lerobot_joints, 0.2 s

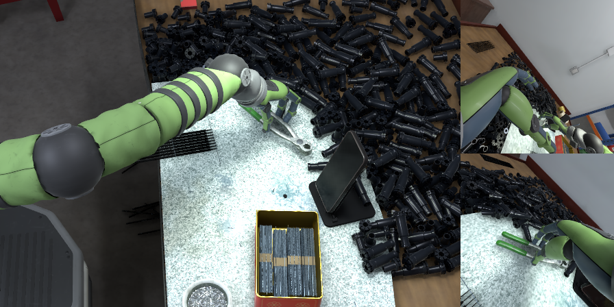R joints 6 62 39 76 102 -37 -148, 779 5 798, 0 -1 -100, 88 47 -1, 32, tips 14 44 146, 31 90 146, 8 93 146. L joints 19 19 -10 118 104 54 -60, 642 301 999, 36 -93 -12, -92 -38 14, 118, tips 15 27 141, 23 -110 144, 6 -110 144. Torso joints 355. Camera 577 -937 1921, 8 61 -78, 99 -13 0
{"right_j1.pos": 6.0, "right_j2.pos": 62.4, "right_j3.pos": 38.9, "right_j4.pos": 75.8, "right_j5.pos": 102.0, "right_j6.pos": -37.2, "right_j7.pos": -147.8, "right_grip.pos": 27, "right_thumb_x.pos": 13.7, "right_thumb_y.pos": 44.3, "right_thumb_z.pos": 145.6, "right_index_x.pos": 31.3, "right_index_y.pos": 90.0, "right_index_z.pos": 146.0, "right_middle_x.pos": 8.4, "right_middle_y.pos": 92.6, "right_middle_z.pos": 146.0, "left_j1.pos": 19.0, "left_j2.pos": 19.1, "left_j3.pos": -9.8, "left_j4.pos": 118.3, "left_j5.pos": 103.9, "left_j6.pos": 54.2, "left_j7.pos": -60.3, "left_grip.pos": 100, "left_thumb_x.pos": 15.1, "left_thumb_y.pos": 27.5, "left_thumb_z.pos": 140.9, "left_index_x.pos": 23.2, "left_index_y.pos": -110.2, "left_index_z.pos": 143.8, "left_middle_x.pos": 6.1, "left_middle_y.pos": -110.3, "left_middle_z.pos": 143.7, "t1.pos": 355.0}

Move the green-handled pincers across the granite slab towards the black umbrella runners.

{"right_j1.pos": 5.5, "right_j2.pos": 62.0, "right_j3.pos": 37.9, "right_j4.pos": 76.2, "right_j5.pos": 101.0, "right_j6.pos": -36.9, "right_j7.pos": -144.3, "right_grip.pos": 14, "right_thumb_x.pos": 18.8, "right_thumb_y.pos": 73.3, "right_thumb_z.pos": 137.9, "right_index_x.pos": 28.7, "right_index_y.pos": 73.0, "right_index_z.pos": 144.7, "right_middle_x.pos": 7.1, "right_middle_y.pos": 76.7, "right_middle_z.pos": 144.2, "left_j1.pos": 19.0, "left_j2.pos": 19.1, "left_j3.pos": -9.8, "left_j4.pos": 118.3, "left_j5.pos": 103.9, "left_j6.pos": 54.2, "left_j7.pos": -60.3, "left_grip.pos": 100, "left_thumb_x.pos": 15.1, "left_thumb_y.pos": 27.5, "left_thumb_z.pos": 140.9, "left_index_x.pos": 23.2, "left_index_y.pos": -110.2, "left_index_z.pos": 143.8, "left_middle_x.pos": 6.1, "left_middle_y.pos": -110.2, "left_middle_z.pos": 143.7, "t1.pos": 355.1}
